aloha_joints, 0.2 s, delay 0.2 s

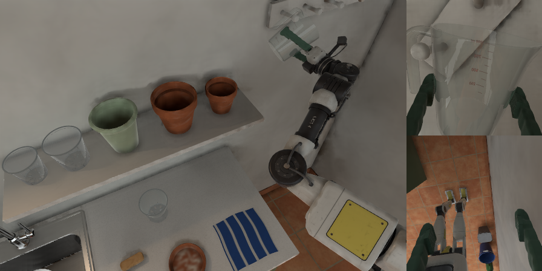R joints 169 19 -140 89 -84 63 133, 483 -291 470, -17 0 -99, 0 -100 0, 124. L joints 108 24 -62 93 -32 -72 -143, 808 149 606, 100 7 -1, 3 -54 -84, 115. Torso joints 536. Camera 131 794 1148, 59 -24 -77, -42 -91 -5
[1.885, 0.419, -1.082, 1.618, -0.557, -1.258, -2.497, 0.93, 2.943, 0.323, -2.439, 1.545, -1.466, 1.100, 2.315, 1.00, 0.536]

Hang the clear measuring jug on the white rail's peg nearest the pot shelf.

[1.906, 0.440, -1.157, 1.590, -0.489, -1.210, -2.497, 0.85, 2.943, 0.324, -2.439, 1.546, -1.466, 1.100, 2.315, 1.00, 0.536]
